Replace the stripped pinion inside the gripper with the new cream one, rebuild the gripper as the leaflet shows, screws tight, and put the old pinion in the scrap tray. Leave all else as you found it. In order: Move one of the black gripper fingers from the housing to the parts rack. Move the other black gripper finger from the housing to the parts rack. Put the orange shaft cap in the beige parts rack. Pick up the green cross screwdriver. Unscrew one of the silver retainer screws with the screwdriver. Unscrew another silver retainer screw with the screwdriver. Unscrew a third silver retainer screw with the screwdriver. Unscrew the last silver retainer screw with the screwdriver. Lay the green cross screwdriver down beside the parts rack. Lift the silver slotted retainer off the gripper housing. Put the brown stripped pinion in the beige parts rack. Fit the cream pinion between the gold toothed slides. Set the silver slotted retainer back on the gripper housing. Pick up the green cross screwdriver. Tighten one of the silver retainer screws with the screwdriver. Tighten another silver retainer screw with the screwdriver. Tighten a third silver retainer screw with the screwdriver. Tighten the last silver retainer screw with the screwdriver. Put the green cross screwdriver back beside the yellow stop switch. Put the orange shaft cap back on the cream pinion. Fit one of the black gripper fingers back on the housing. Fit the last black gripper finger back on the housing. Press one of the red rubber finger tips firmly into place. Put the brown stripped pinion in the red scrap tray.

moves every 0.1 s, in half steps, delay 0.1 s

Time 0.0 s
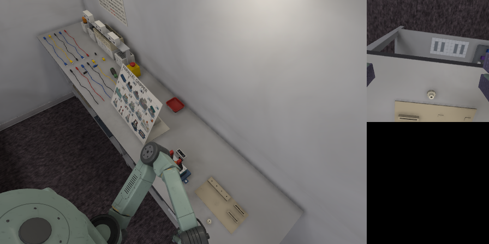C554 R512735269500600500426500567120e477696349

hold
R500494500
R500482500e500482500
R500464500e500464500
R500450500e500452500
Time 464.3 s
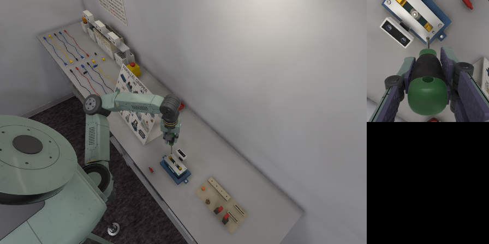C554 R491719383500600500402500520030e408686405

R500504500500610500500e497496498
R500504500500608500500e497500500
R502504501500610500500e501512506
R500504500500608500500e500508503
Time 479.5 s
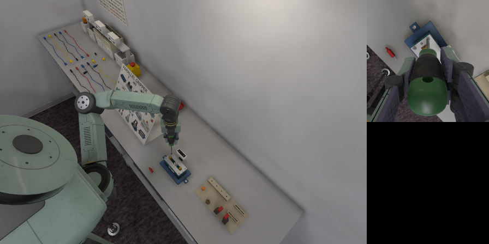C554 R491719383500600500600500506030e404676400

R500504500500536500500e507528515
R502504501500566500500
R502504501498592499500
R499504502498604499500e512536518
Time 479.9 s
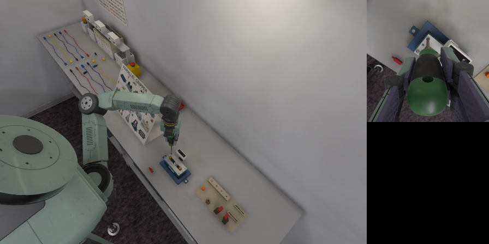C554 R492719383500600500596500472030e406680402

R500504500498606499500e505522511
R500504500500608500500e499504502
R500504500500610500500e502504501
R500504500500610500500e499504502
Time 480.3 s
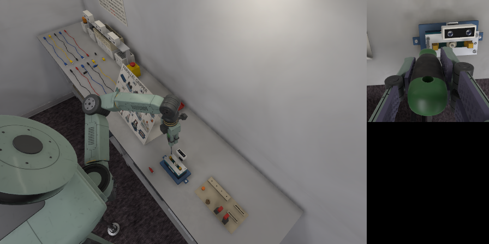C554 R491719383500600500551500414030e408685404

R500504500500610500500e500500500
R502504501500606500500e502504501
R502504501500606500500e500500500
R502504501500608500500e502502501
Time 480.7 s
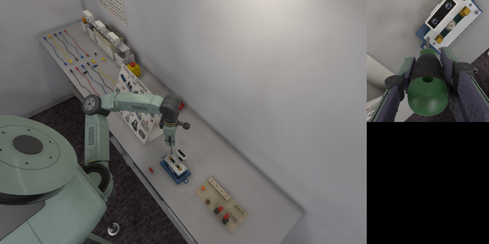C554 R491719383500600500476500403030e408685404

R500504500500608500500e499502502
R500504500500608500500e497502500
R500504500500610500500e500506503
R500504500500610500500e498500499
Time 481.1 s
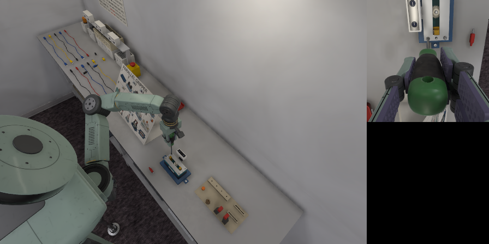C554 R491719383500600500415500447030e408685404

R502504501500606500500e500500500
R502504501500610500500e500500500
R502504501500610500500e500500500
R500504500500608500500e500506503
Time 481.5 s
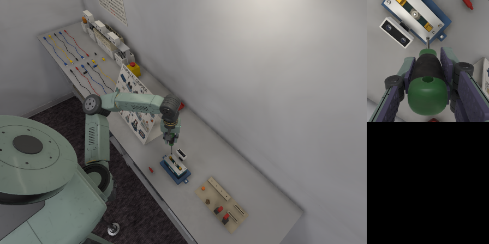C554 R492719383500600500402500521030e408686405

R500504500501610498500e497502500
R500504500500610500500e499504502
R500504503500608500500e499504502
R502504501500608500500e506520509
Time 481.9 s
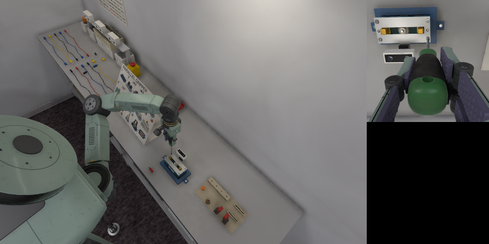C554 R491719383500600500445500583030e408686405

R500502500500600500500e510522510
R500496500501564498500
R498490499501520498500e497494498
R500490500500462500500e488468486
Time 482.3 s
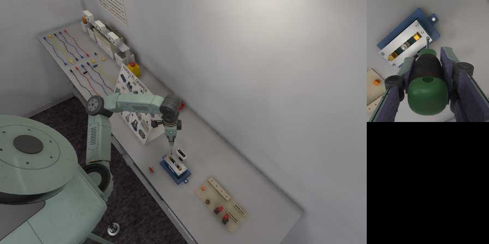C554 R491719383500600500498500600030e410689406

R500494500500416500500
R500498500500392500500
R500500500500390500500
R500500500500388500500e487466481
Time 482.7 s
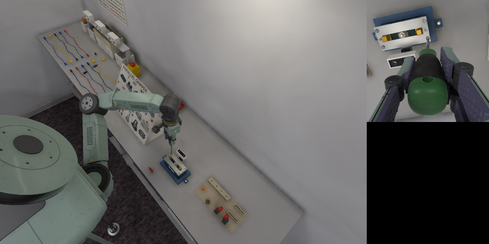C554 R491718383500600500443500582030e406681402

R500498500500392500500e495492497
R500500500500392500500e497494498
R500500500500390500500e498498499
R500500500500388500500e500502500
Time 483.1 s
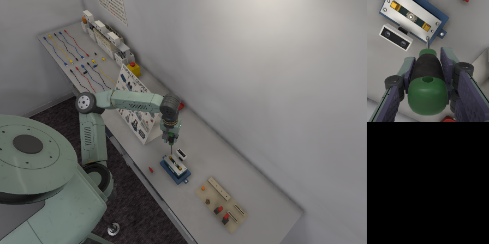C554 R491718383500600500402500518030e405676400

R500498500500388500500e498498499
R500500500500390500500e500498500
R500500500500390500500e500504503
R500500500500392500500e500506503
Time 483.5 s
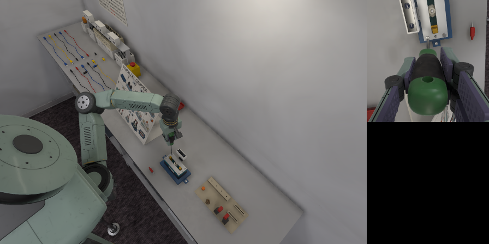C554 R491718383500600500419500442030e405676400

R500500500500390500500e500502500
R500498500500390500500e501498498
R500498500500388500500e498498499
R500500500500388500500e500500500
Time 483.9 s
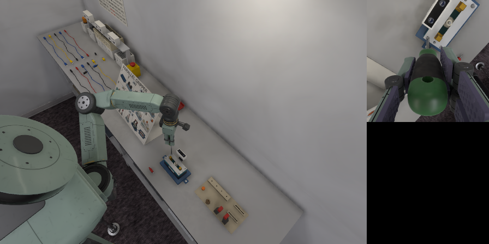C554 R491718383500600500485500401030e405677400

R500500500500390500500e500500500
R500500500500390500500e501498498
R500500500500390500500e500500500
R500500500500388500500e502506504
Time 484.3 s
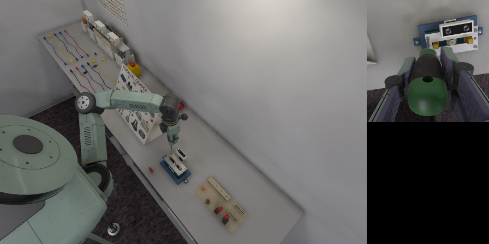C554 R491718383500600500559500420030e404676400

R500500500500390500500e501496498
R500500500499392502500e501498498
R498500499499398502500e500496497
R500504500500434500500
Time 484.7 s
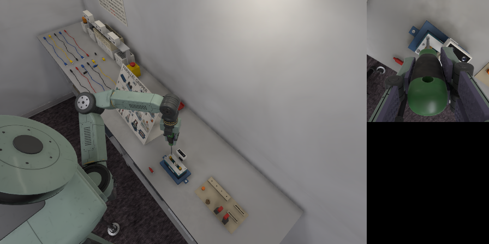C554 R491718383500600500599500485030e405676400

R500510500
hold
R500504500500500500500
hold
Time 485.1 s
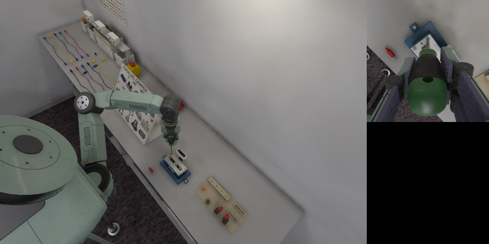C554 R491719383500600500600500506030e404676399

hold
R500504500500516500500
R502504501500536500500
R502504501500570500500e513542524
R500504503500598500500
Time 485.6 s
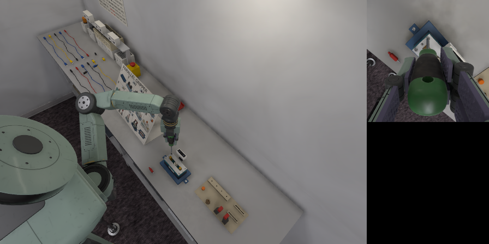C554 R491719383500600500599500489030e405677400

R502504501498612499500e512542521
R500504500498616499500e508528513
R500504500501616498500e502510504
R500504500500616500500e502510504
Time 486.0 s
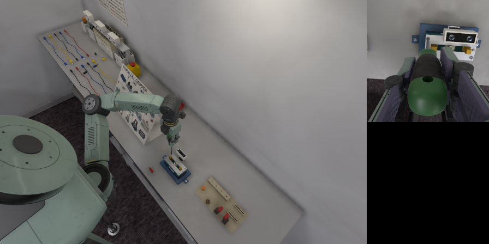C554 R491719383500600500562500421030e408685404

R502504501500616500500e500506503
R500504500500620500500e498498499
R500504500500616500500e497502500
R500504500500614500500e499504502
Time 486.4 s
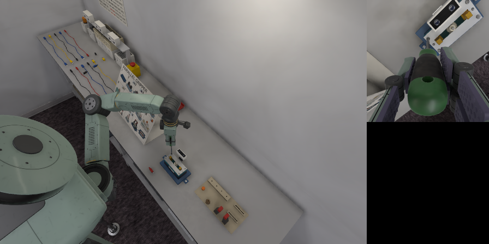C554 R491719383500600500484500401030e408685404

R502504501500616500500e497496498
R500504503500608500500e500506503
R500504500500570500500
hold
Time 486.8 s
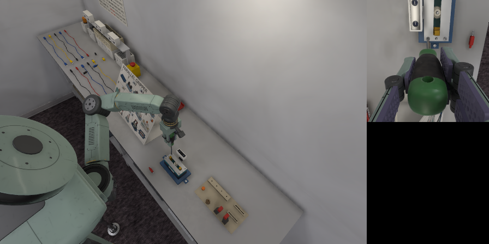C554 R491719384500600500420500440030e408686405

R500504500
hold
R499504502500508500500e497496498
R500504500500534500500e493486493
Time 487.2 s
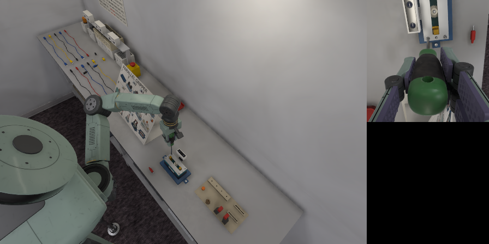C554 R491719383500600500417500444030e408687405

R500504500500564500500
R502504501500580500500e500500500
R502504501500580500500e502500501
R500504500500552500500
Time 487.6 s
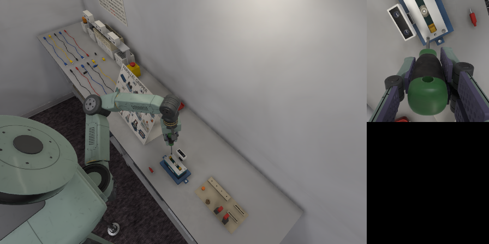C554 R491719384500600499401500484030e408686405

R500504500
R500504500500508500500
hold
R500504500500502500500
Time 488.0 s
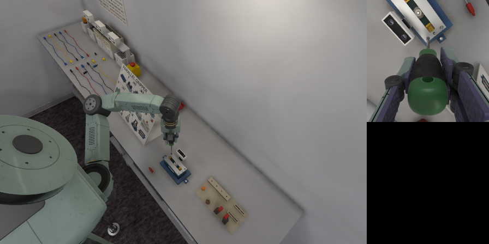C554 R491719383500600499400500499030e408686405

R502504501500494500500
R502502501500486500500
R500492500500488500500
R500484500
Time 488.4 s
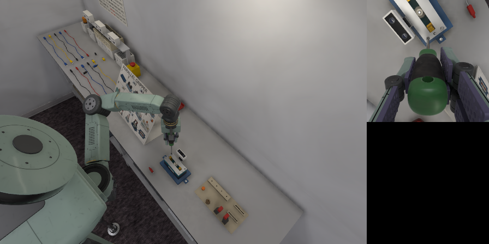C554 R492719383500600499400500493030e408686405

R500484500
R500492500
hold
hold
R500488500
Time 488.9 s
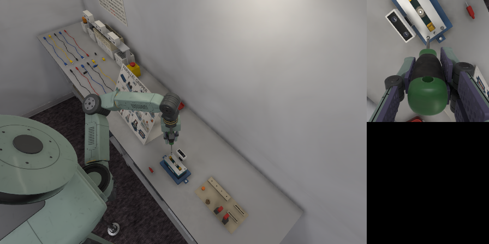C554 R492717384500600499400500492030e408684404

R497478500500498500500
R485478497502494501500
R470484491500488500500
R446488484500480500500
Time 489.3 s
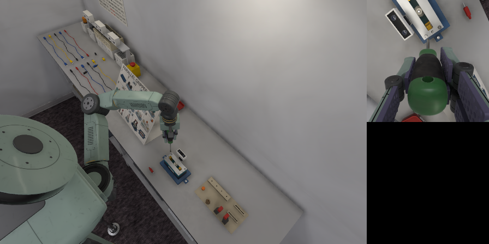C554 R490713383500600500401500489030e408682403

R423490477500474500500
R408494474500468500500
R406498473499466502500e406498463
R417500478499470502500e416500463
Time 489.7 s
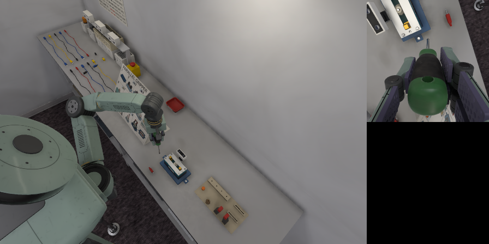C554 R473712379501600501405501470030e393682399

R427500482499474502500e428504464
R431500493499474502500
R431500508499472502500
R435500525499470502500e426496442
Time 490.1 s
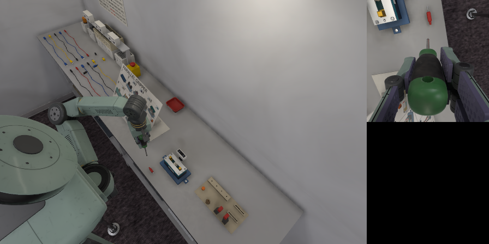C554 R458712376501600501413501451030e376683391

R438500542499470502500e430488436
R443498563499468502500e443500450
R446500580500466500500e455498453
R444500590500464500500e461484448
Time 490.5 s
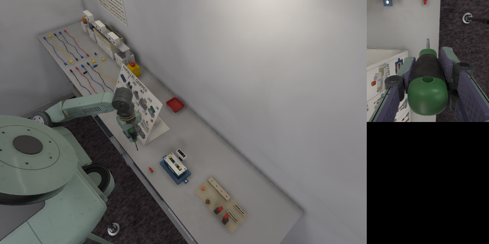C554 R445712386500600499426500433030e363683381

R443498592502462501500e471486458
R445498588502464501500e480500476
R451502583502466501500e489504487
R460500567502474501500e493500493
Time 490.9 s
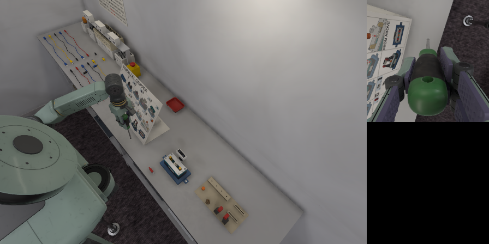C554 R434712405501600499446499416030e356682373

R471498548503474502500
R484498526503450502500e499490492
R496500509502422501500e500492493
R500500503500406500500e500500500
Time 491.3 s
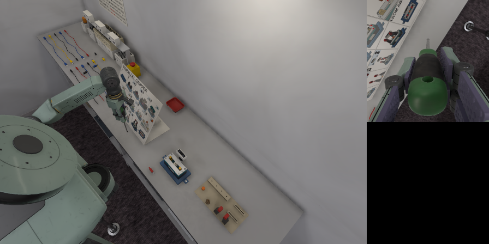C554 R429712413500600500473500404030e355681371

R502500501500402500500e500500500
R500500500500404500500e500500500
R501500498502402501500e498500499
R501498498500400500500e498498499
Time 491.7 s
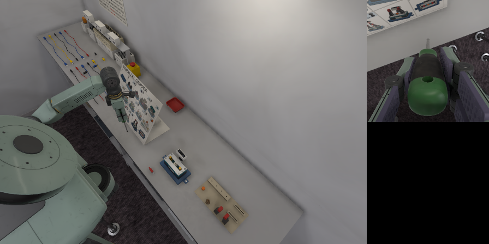C554 R429712414500600500542500409030e355681371

R500500500500402500500e500500500
R499500502500400500500e500504503
R500500500500408500500e500504503
R500502500500442500500e500504503
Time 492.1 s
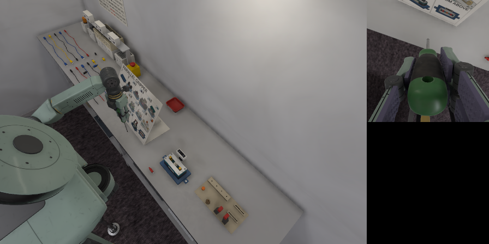C554 R429712414500600500591500458030e355681371

R500506500500478500500
hold
hold
R501500498500500500500
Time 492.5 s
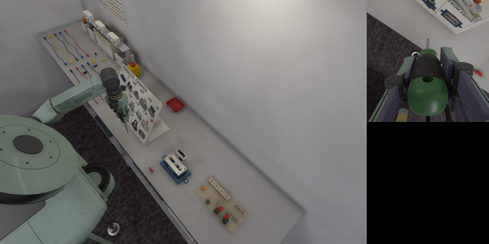C554 R429713414500600500597500475030e355682371

hold
hold
E502500
E518499
E548497
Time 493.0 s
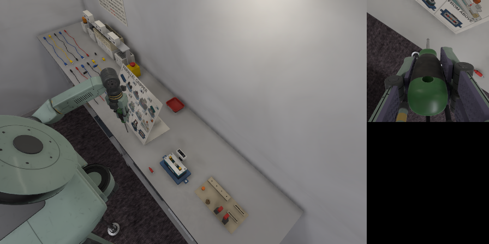C554 R429713413500600500597500475030e355682371

E582495
E608494
E616493
E604494
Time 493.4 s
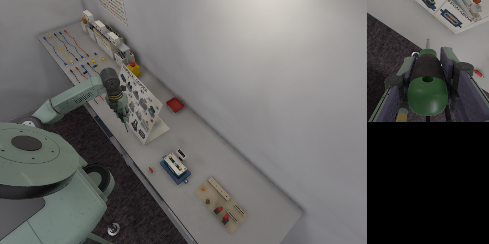C554 R429713414500600500597500475030e355682371

E575495
hold
hold
hold
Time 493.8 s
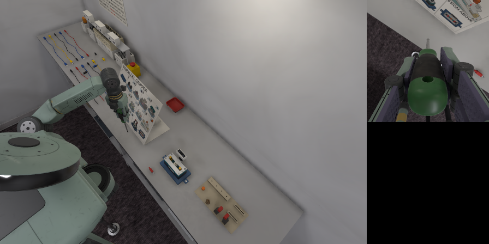C554 R429713414500600500597500475030e355682371

hold
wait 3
Re500510508
Re501526518
hold
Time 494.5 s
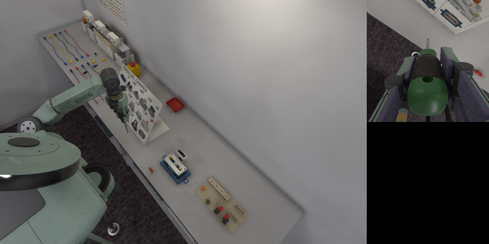C554 R429713414500600500597500475030e355682372

hold
R500498500
hold
hold
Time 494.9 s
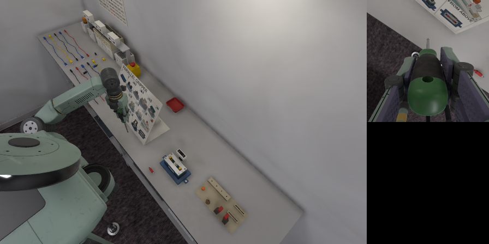C554 R429713414500600500597500475030e355685374

B500501500
B500503500
B501506500
B501510500
B502515500
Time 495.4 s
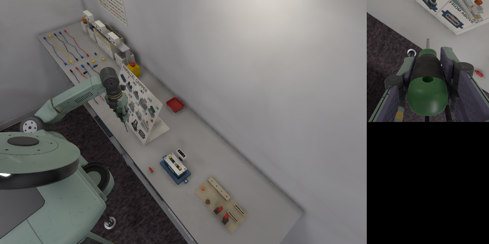C554 R428713415500600500597500475030e354685374

B502519500
B503522500
B503526500
B503529500
